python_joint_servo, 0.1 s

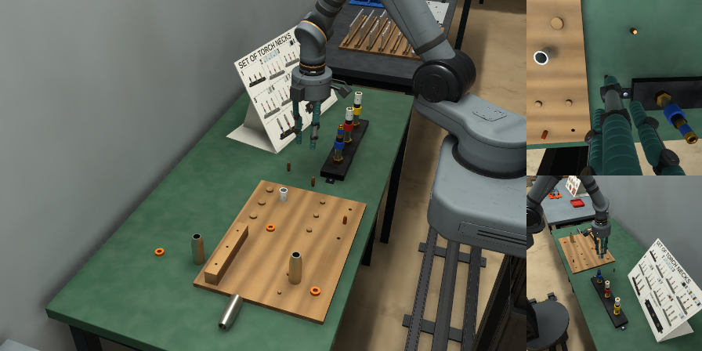R joints 39 -23 33 120 -9 31 -65, 491 -186 146, -1 0 -100, 68 -74 0, 35. Torso joints 873. Base. Camera 168 997 892, 29 -76 -58, -93 -36 0
arm.servo_j([0.676, -0.404, 0.571, 2.100, -0.151, 0.550, -1.143])
arm.gripper.move(0.035)
torso.move(0.873)
base.move(0.000, 0.000, 0.000)

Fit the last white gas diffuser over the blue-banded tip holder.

arm.servo_j([0.577, -0.440, 0.625, 2.121, -0.114, 0.460, -0.998])
